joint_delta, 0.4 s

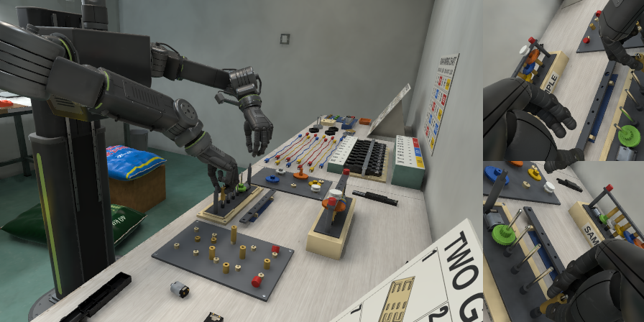R joints 95 38 -116 115 -137 45 -109, 502 -58 63, 4 4 -100, 86 50 5, 4, tips 12 30 105, 20 45 106, 5 48 105, -8 35 50, -18 34 45. L joints 71 44 -73 113 58 -68 34, 517 84 127, 0 1 -100, -82 57 0, 19, tips 13 -24 104, 20 -55 106, 5 -55 105, -8 -33 55, -18 -33 50. Torso joints 657. Base. Camera 829 -677 377, -39 86 -33, 90 43 6

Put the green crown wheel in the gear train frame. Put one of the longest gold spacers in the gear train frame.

R493500499498492499503496t500505499i499498499m500496499r500500500l500500500 Lt500500500i500500500m500500500r500500500l500500499 B500500500
